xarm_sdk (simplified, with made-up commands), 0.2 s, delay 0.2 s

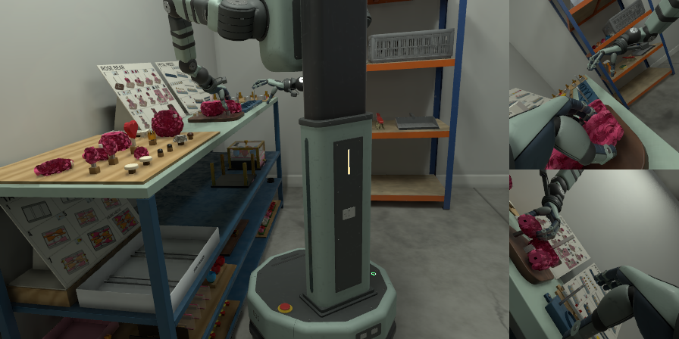R 639 -138 862, 45 64 -62, 25 58 77, 81, tips 13 -10 103, 18 89 104, 3 89 105, -11 90 102. L 532 79 846, 1 -39 -92, -77 59 -26, 45, tips 12 -9 105, 18 -66 105, 4 -66 105, -10 -65 102. Base. Camera -986 681 1026, 87 -40 -28, -44 -90 -7
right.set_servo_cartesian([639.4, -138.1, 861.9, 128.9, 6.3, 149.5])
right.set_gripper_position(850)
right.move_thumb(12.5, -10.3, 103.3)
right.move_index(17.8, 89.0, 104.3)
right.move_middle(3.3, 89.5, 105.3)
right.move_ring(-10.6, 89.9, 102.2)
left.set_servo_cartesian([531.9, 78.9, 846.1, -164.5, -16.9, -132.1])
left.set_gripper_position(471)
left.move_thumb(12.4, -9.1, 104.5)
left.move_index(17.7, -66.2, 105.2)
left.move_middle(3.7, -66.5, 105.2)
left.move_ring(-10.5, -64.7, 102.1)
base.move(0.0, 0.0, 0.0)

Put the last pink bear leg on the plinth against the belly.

right.set_servo_cartesian([639.6, -138.0, 861.8, 128.9, 6.2, 149.5])
right.move_thumb(12.5, -10.2, 103.3)
left.set_servo_cartesian([531.9, 77.8, 844.1, -164.6, -16.9, -132.1])
left.set_gripper_position(315)
left.move_thumb(12.8, -27.2, 101.5)
left.move_index(17.6, -55.8, 104.3)
left.move_middle(3.2, -60.9, 104.2)
left.move_ring(-9.9, -61.6, 101.3)
